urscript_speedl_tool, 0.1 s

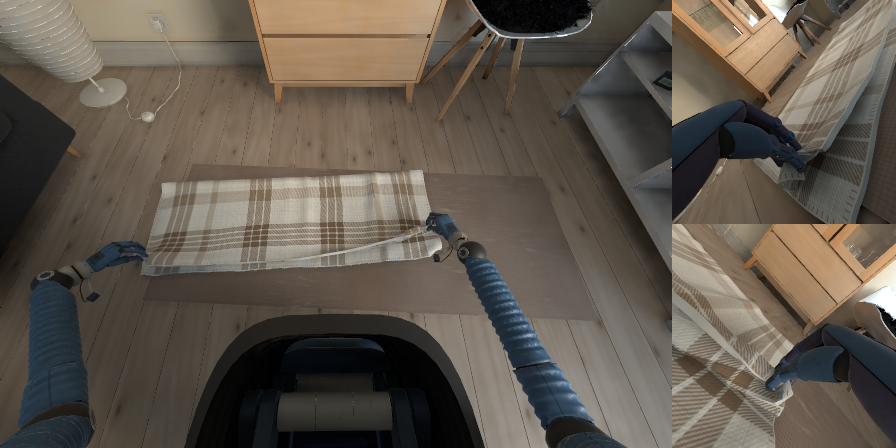R 398 909 407, -11 91 40, -24 -42 88, 6, tips 14 31 145, 15 51 143, 5 52 141, -11 46 138. L -751 890 273, 25 91 34, -52 42 -74, 8, tips 14 -22 144, 23 -44 143, 5 -45 143, -10 -40 136. Camera 981, 1 91 42, 100 -1 0

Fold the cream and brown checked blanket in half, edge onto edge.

speedl(in_tool([0.006, -0.038, -0.010, -0.04, -0.04, 0.07]), a=5) # right
rq_move(255) # right
set_thumb([0.000, 0.000, 0.000]) # right
set_index([0.000, 0.000, 0.000]) # right
set_middle([0.000, 0.000, 0.000]) # right
set_ring([0.000, 0.000, 0.000]) # right
speedl(in_tool([0.000, 0.027, 0.018, 0.00, 0.00, 0.00]), a=5) # left
rq_move(255) # left
set_thumb([0.000, 0.000, 0.000]) # left
set_index([0.000, 0.000, 0.000]) # left
set_middle([0.000, 0.000, 0.000]) # left
set_ring([0.000, 0.000, 0.000]) # left
